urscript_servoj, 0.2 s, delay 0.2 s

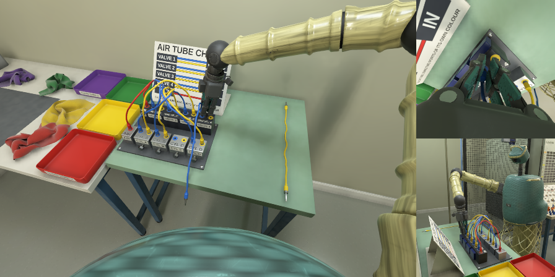R joints 113 26 60 101 115 60 142, 731 17 929, -3 18 -98, -98 -19 -1, 12. Torso joints 602. Camera 127 1 1447, 66 1 -76, 2 -100 0
servoj([1.9747, 0.4518, 1.0506, 1.7545, 2.0045, 1.0429, 2.4772])
rq_move(227)
set_torso([0.602])

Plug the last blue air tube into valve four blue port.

servoj([1.9631, 0.4449, 1.0384, 1.7515, 1.9947, 1.0363, 2.4780])
rq_move(255)
